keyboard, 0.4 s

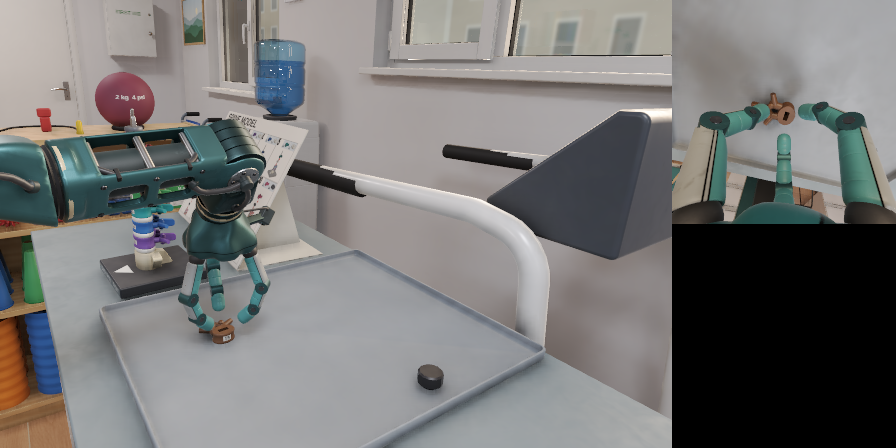R -146 324 577, 0 100 1, 44 0 -90, 40, tips 0 -28 152, 25 14 152, -24 14 152. Base. Camera 1231, 1 31 95, 100 -4 0

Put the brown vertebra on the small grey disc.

> d1 f3 s2 q17 x1
